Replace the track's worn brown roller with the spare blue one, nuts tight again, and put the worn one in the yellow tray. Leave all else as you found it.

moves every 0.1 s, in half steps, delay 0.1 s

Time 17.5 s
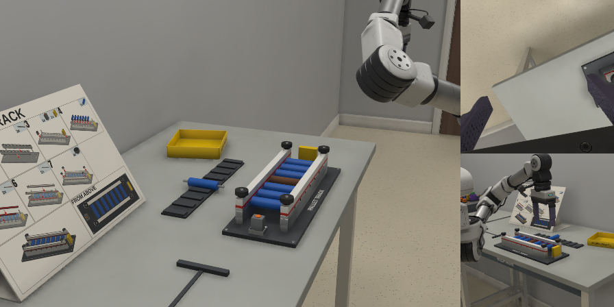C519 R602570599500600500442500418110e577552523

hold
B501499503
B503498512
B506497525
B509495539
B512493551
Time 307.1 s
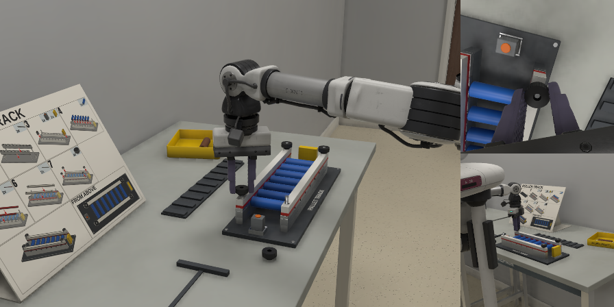C519 R506611512500600501401500514026e578556459

R501506498500628500500
R499506498500628500500
R499506498500628500500e496534493
R499506498500630500500
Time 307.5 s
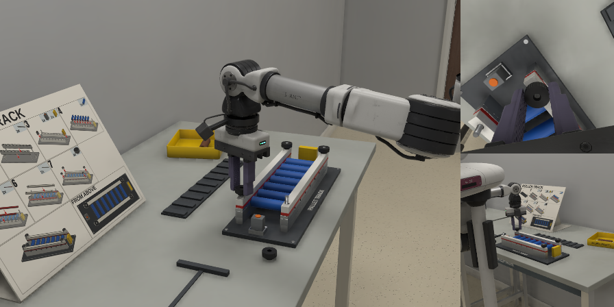C519 R506611512501600500448500585026e577561458

R499506498500630500500
R501506498500628500500
R499506498500628500500
R499506498500628500500
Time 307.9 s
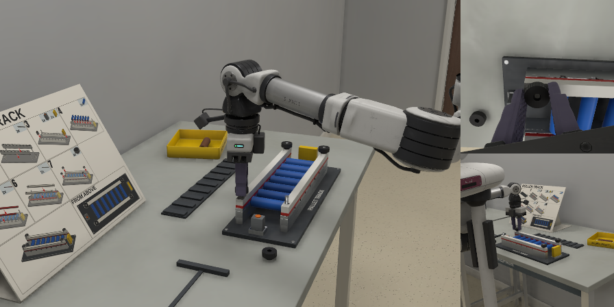C519 R506611512500600500533500594026e576565457

R499506498500628500500
R499506498500628500500
R499506498500630500500e502498499
R499506498500630500500
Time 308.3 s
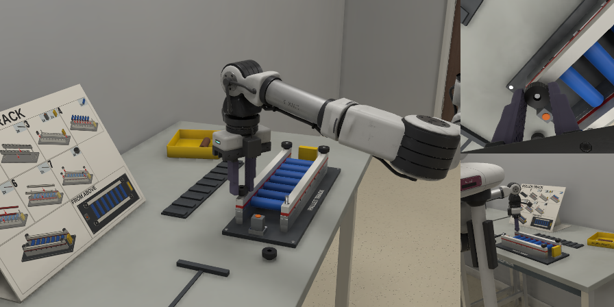C519 R506611512500600500594500534026e576567457

R499506498500628500500
R499506498500628500500
R501506498500628500500e500500500
R501506498500628500500e504486499
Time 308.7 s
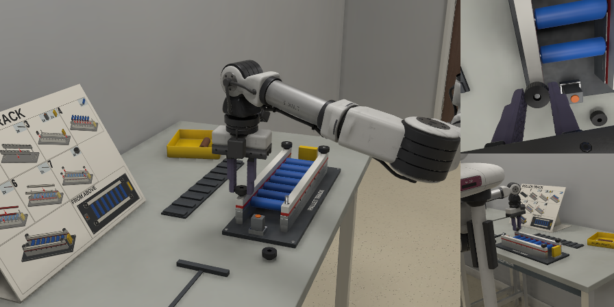C519 R506611512499600500586501448026e576568457

R501506498498628499500
R501508498498630499500
R501508498500630500500
R501508498500622500514
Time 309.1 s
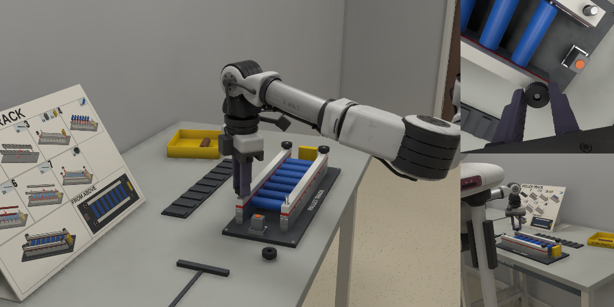C519 R506611512499600501514501401026e576569457

R501508498498582499511
R501508498498538499500
hold
R500506500500504500500
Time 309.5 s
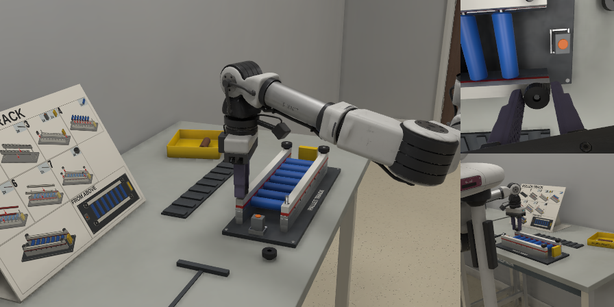C519 R506612512500600500477500403037e575570457

hold
R500498500500500500500
hold
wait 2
R500500500500452500500
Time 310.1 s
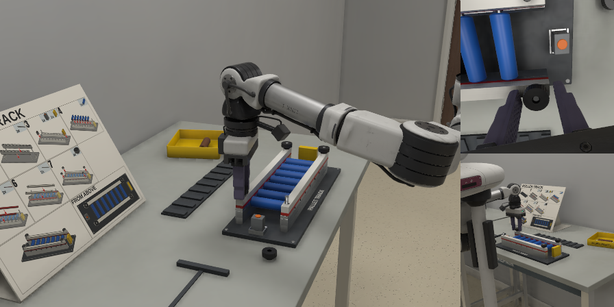C519 R506612512500600500476500403037e575570457

R500500500500402500500
R500500500500374500500
R500500500500372500500
R500500500500372500500
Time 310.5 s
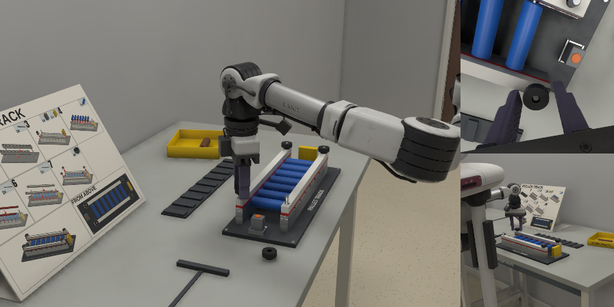C519 R506612512500600500540500408037e576567457

R500498500500374500500
R500498500500374500500
R500498500500374500500
R500500500500372500500
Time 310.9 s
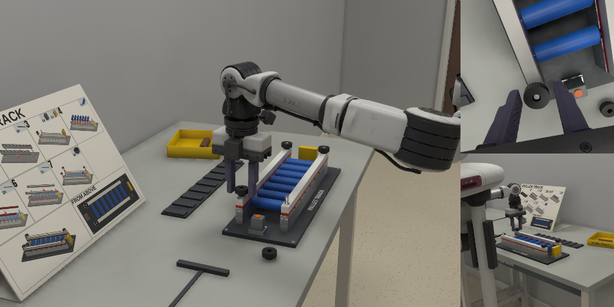C519 R506611512500600499596500473037e577563457

R498500499500372500500
R498500499500372500500
R500498500499374502500
R500498500499374502500
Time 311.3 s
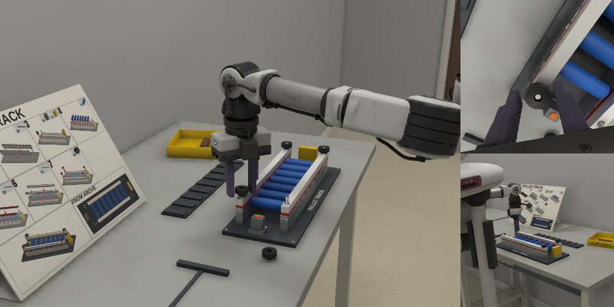C519 R506611512501600499582500558037e578557458

R502500501500372500500
R501500498500372500500
R502500499500374500500e505482504
R500498500500374500500e501504498
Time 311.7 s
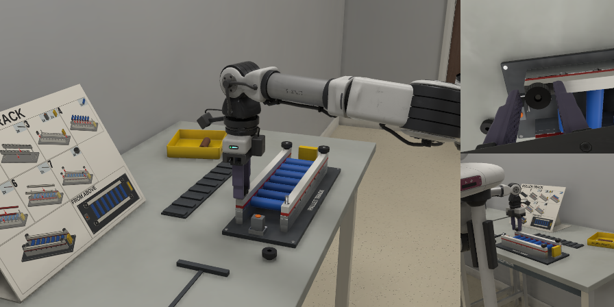C519 R506611512501600499507501600037e579552460

R499500502500372500500
R499502502500372500500e502496501
R502500501499372502500e502500499
R502500499500374500500
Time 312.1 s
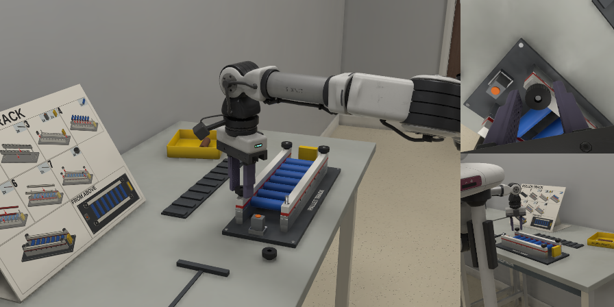C519 R506611512501600500427500569037e579552459

R500498500500374500500e498504499
R500498500500372500500e498502499
R500500500500380500482
R501500498500420500500
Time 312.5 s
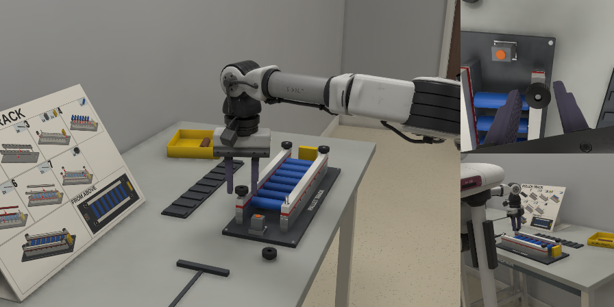C519 R506611512500600501401500487037e580551459

R500500500500462500500
hold
hold
hold
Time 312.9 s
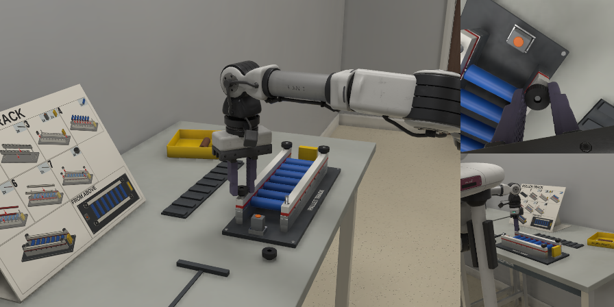C519 R506611512500600500408500461026e580550460

R500500500500500500491
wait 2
R499500502500550500500
R499500502500600500500
R499500502500626500500
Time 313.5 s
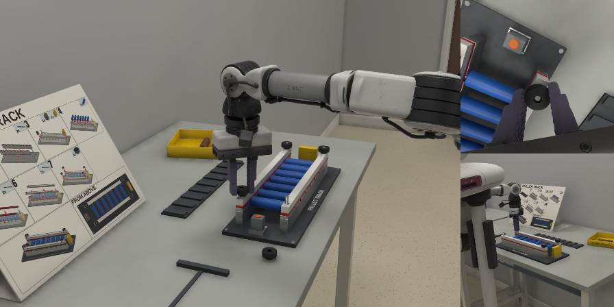C519 R506611512500600500400500492026e579552459

R499500502500628500500
R501500502500628500500e492536493
R502500501500628500500
R502500501501628498500
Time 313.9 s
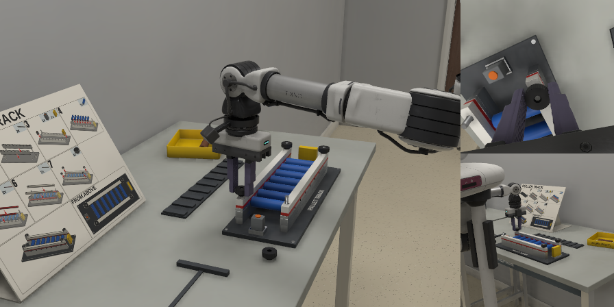C519 R505611512500600500431500572026e578558458

R502502501501628498500
R502502501500628500500
R504500499500628500500
R504500499501628498500
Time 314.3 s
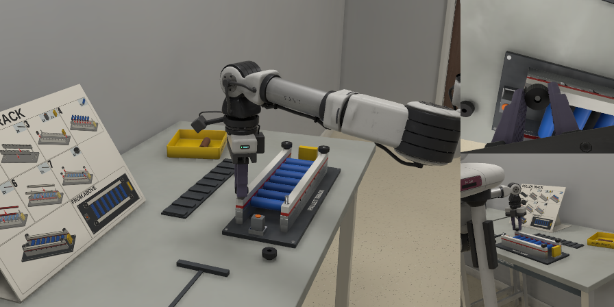C519 R505611512500600500512500599026e577563457

R503500497499628498500
R503500497498628499500
R503500497498628499500
R504500495498628499500
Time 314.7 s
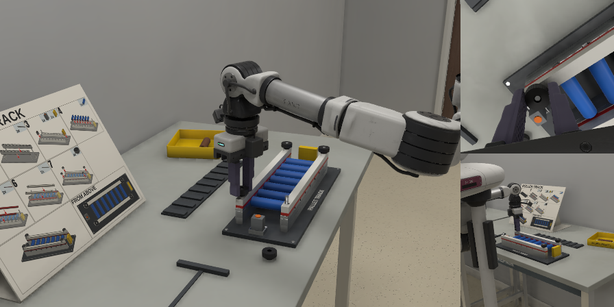C519 R506611513500600500585500553026e576567457

R504500495498628499500e502496499
R502500494498628499500
R501502496498626499500
R501502496498626499500
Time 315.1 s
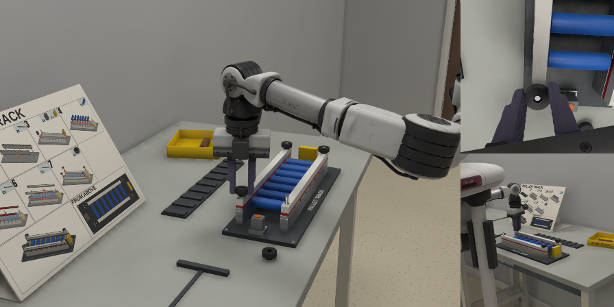C519 R506611513500600500595500468026e576568457

R501502496498628499500e500502500
R499502496499628502500e507484498
R499502496499628502500
R499500496499628502500
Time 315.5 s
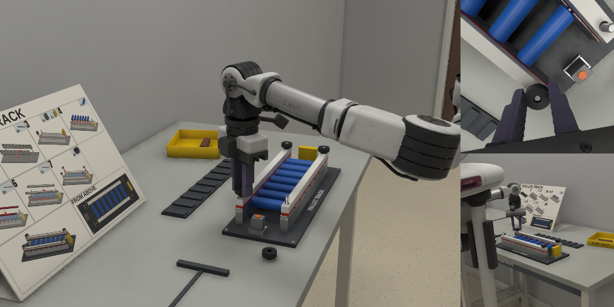C519 R506611512500600501535501406026e576567457

R499500496499620502514
R497500497500580500511
R497500497500538500500
hold
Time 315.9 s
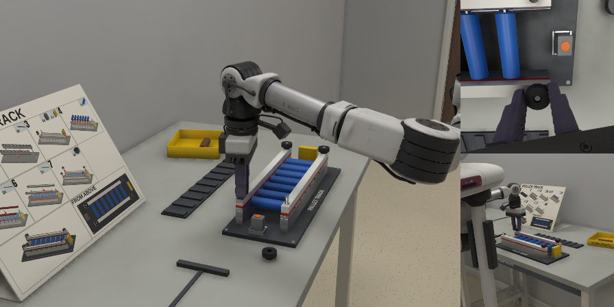C519 R506611512500600501477501403033e576569457

R498500499499502502500
hold
hold
hold
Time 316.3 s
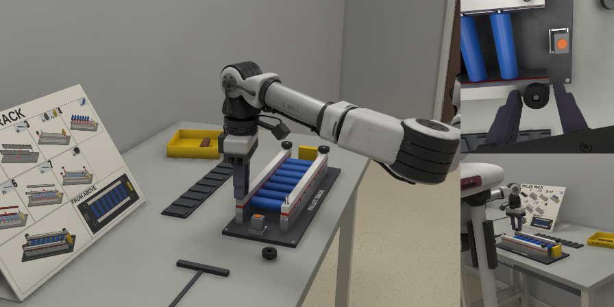C519 R506611512499600500476500403037e576569457

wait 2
R502500501500452500500
R502500501500402500500
R500500500500374500500
R500500500500372500500
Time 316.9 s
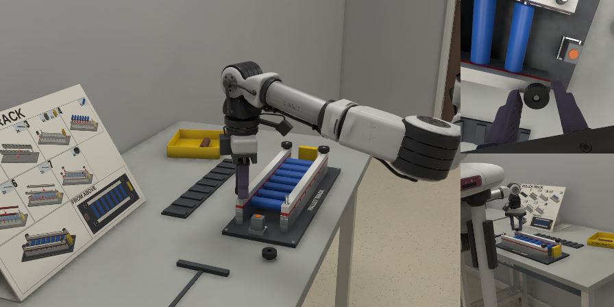C519 R506611512499600500529500404037e576567457

R500500500500372500500
R500500500500374500500
R500500500500374500500
R500500500502372501500
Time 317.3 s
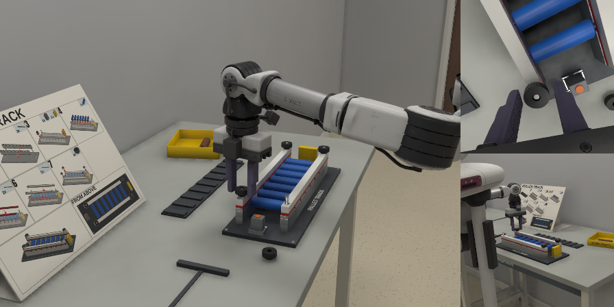C519 R506611512500600499593500462037e577563457

R500500500502372501500
R501500498500374500500
R500500500500374500500
R500498500500372500500
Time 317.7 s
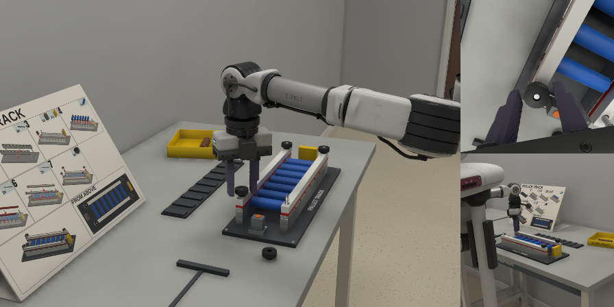C519 R506611512500600499588500548037e578557458

R500500500500372500500
R500498500500372500500
R500500500500374500500e503488503
R500500500500374500500e502496501
